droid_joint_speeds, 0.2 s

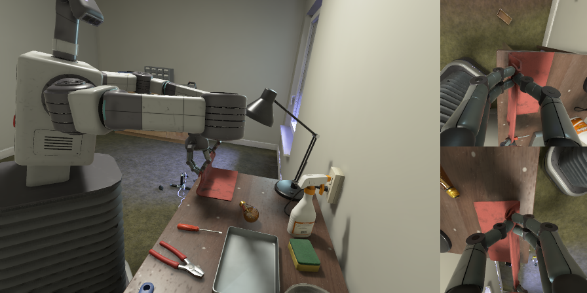R joints 106 43 -103 111 -98 83 112, 479 -145 872, 11 -11 -99, -72 67 -16, 0, tips 0 -9 144, 12 5 145, -12 5 146. L joints 98 22 -96 71 -90 74 6, 641 28 872, 11 -11 -99, 72 -68 16, 0, tips 0 8 145, 12 -6 146, -12 -5 146. Torso joints 204. Camera 49 -885 1297, 54 77 -35, 83 -54 9

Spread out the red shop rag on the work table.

[-0.07, 0.15, -0.02, -0.31, 0.08, -0.11, -0.46, 1.00, 0.000, 0.000, 0.000, 0.000, 0.000, 0.000, 0.000, 0.000, 0.000, -0.07, -0.42, 0.00, -0.63, 0.04, 0.05, -0.22, 1.00, 0.000, 0.000, 0.000, 0.000, 0.000, 0.000, 0.000, 0.000, 0.000, 0.000]
